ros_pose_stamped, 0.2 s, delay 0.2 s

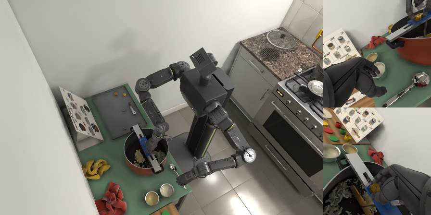R 468 126 175, 0 0 -100, 95 30 0, 18, tips 8 23 104, 20 52 105, 4 54 106, -8 35 47, -18 35 43. L 371 357 123, 0 -24 -97, -100 0 0, 35, tips 13 -15 105, 18 -63 105, 3 -63 105, -10 -64 102, -24 -66 92. Base. Camera 821 720 1620, -33 -49 -81, -88 48 6
right_pose: {position: {x: 0.4677, y: 0.1259, z: 0.1748}, orientation: {x: 0.593, y: 0.805, z: -0.001, w: 0.002}}
right_gripper: {position: 0.0179}
right_thumb: {thumb_x: 0.0079, thumb_y: 0.0225, thumb_z: 0.1037}
right_index: {index_x: 0.0203, index_y: 0.0522, index_z: 0.1045}
right_middle: {middle_x: 0.0038, middle_y: 0.0539, middle_z: 0.1055}
right_ring: {ring_x: -0.0083, ring_y: 0.0354, ring_z: 0.0471}
right_little: {little_x: -0.0185, little_y: 0.0350, little_z: 0.0430}
left_pose: {position: {x: 0.3709, y: 0.3573, z: 0.1226}, orientation: {x: 0.701, y: -0.703, z: 0.085, w: 0.087}}
left_gripper: {position: 0.0352}
left_thumb: {thumb_x: 0.0126, thumb_y: -0.0152, thumb_z: 0.1047}
left_index: {index_x: 0.0175, index_y: -0.0629, index_z: 0.1052}
left_middle: {middle_x: 0.0033, middle_y: -0.0631, middle_z: 0.1051}
left_ring: {ring_x: -0.0103, ring_y: -0.0639, ring_z: 0.1019}
left_little: {little_x: -0.0236, little_y: -0.0656, little_z: 0.0915}
base: {forward: 0.0000, left: 0.0000, turn_left: 0.000}

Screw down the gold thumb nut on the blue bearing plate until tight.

right_pose: {position: {x: 0.4669, y: 0.1249, z: 0.1742}, orientation: {x: 0.655, y: 0.756, z: -0.002, w: 0.001}}
right_gripper: {position: 0.0019}
right_thumb: {thumb_x: 0.0171, thumb_y: 0.0532, thumb_z: 0.0909}
right_index: {index_x: 0.0181, index_y: 0.0388, index_z: 0.0999}
right_middle: {middle_x: 0.0039, middle_y: 0.0369, middle_z: 0.0975}
right_ring: {ring_x: -0.0083, ring_y: 0.0360, ring_z: 0.0464}
right_little: {little_x: -0.0180, little_y: 0.0344, little_z: 0.0437}
left_pose: {position: {x: 0.3709, y: 0.3570, z: 0.1228}, orientation: {x: 0.701, y: -0.703, z: 0.084, w: 0.087}}
left_gripper: {position: 0.0356}
left_thumb: {thumb_x: 0.0125, thumb_y: -0.0151, thumb_z: 0.1040}
left_index: {index_x: 0.0180, index_y: -0.0625, index_z: 0.1050}
left_middle: {middle_x: 0.0033, middle_y: -0.0635, middle_z: 0.1054}
left_ring: {ring_x: -0.0103, ring_y: -0.0634, ring_z: 0.1022}
left_little: {little_x: -0.0236, little_y: -0.0657, little_z: 0.0915}
base: {forward: 0.0001, left: -0.0002, turn_left: 0.000}
